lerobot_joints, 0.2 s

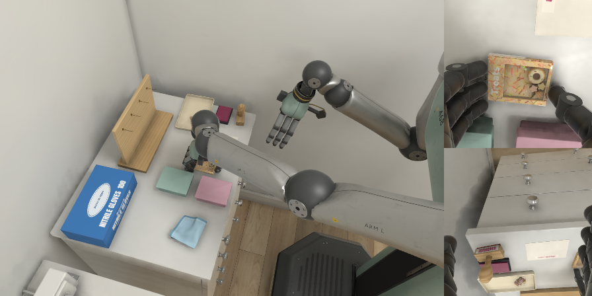R joints -12 -1 4 131 2 -104 -97, 418 -261 907, 25 0 -97, 0 100 0, 126, tips 0 -75 145, 23 74 147, 0 74 147, -23 74 147. L joints 50 -18 -24 28 -37 -74 65, 622 -91 818, 3 -7 -100, -100 -2 -3, 63, tips 0 41 145, 23 -39 146, 0 -39 147, -23 -39 146. Torso joints 820. Camera 452 456 1714, 12 -57 -81, -97 -26 4
{"right_j1.pos": -12.1, "right_j2.pos": -1.4, "right_j3.pos": 4.2, "right_j4.pos": 130.8, "right_j5.pos": 2.3, "right_j6.pos": -103.8, "right_j7.pos": -96.6, "right_grip.pos": 100, "right_thumb_x.pos": 0.0, "right_thumb_y.pos": -75.3, "right_thumb_z.pos": 145.1, "right_index_x.pos": 23.0, "right_index_y.pos": 73.6, "right_index_z.pos": 146.7, "right_middle_x.pos": 0.0, "right_middle_y.pos": 73.6, "right_middle_z.pos": 146.7, "right_ring_x.pos": -23.0, "right_ring_y.pos": 73.6, "right_ring_z.pos": 146.7, "left_j1.pos": 50.0, "left_j2.pos": -18.1, "left_j3.pos": -23.6, "left_j4.pos": 28.1, "left_j5.pos": -36.7, "left_j6.pos": -73.5, "left_j7.pos": 65.5, "left_grip.pos": 50, "left_thumb_x.pos": 0.0, "left_thumb_y.pos": 41.0, "left_thumb_z.pos": 144.7, "left_index_x.pos": 23.0, "left_index_y.pos": -38.9, "left_index_z.pos": 146.4, "left_middle_x.pos": 0.0, "left_middle_y.pos": -39.5, "left_middle_z.pos": 146.7, "left_ring_x.pos": -23.0, "left_ring_y.pos": -39.3, "left_ring_z.pos": 146.4, "t1.pos": 820.0}

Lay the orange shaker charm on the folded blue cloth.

{"right_j1.pos": -12.1, "right_j2.pos": -1.3, "right_j3.pos": 4.2, "right_j4.pos": 130.8, "right_j5.pos": 2.3, "right_j6.pos": -103.8, "right_j7.pos": -96.6, "right_grip.pos": 100, "right_thumb_x.pos": 0.0, "right_thumb_y.pos": -75.3, "right_thumb_z.pos": 145.1, "right_index_x.pos": 23.0, "right_index_y.pos": 73.6, "right_index_z.pos": 146.8, "right_middle_x.pos": 0.0, "right_middle_y.pos": 73.6, "right_middle_z.pos": 146.8, "right_ring_x.pos": -23.0, "right_ring_y.pos": 73.6, "right_ring_z.pos": 146.8, "left_j1.pos": 49.4, "left_j2.pos": -17.8, "left_j3.pos": -22.9, "left_j4.pos": 29.4, "left_j5.pos": -37.9, "left_j6.pos": -74.6, "left_j7.pos": 66.3, "left_grip.pos": 38, "left_thumb_x.pos": 0.0, "left_thumb_y.pos": 35.3, "left_thumb_z.pos": 144.6, "left_index_x.pos": 23.0, "left_index_y.pos": -36.0, "left_index_z.pos": 146.2, "left_middle_x.pos": 0.0, "left_middle_y.pos": -35.3, "left_middle_z.pos": 146.6, "left_ring_x.pos": -23.0, "left_ring_y.pos": -35.9, "left_ring_z.pos": 146.4, "t1.pos": 819.9}
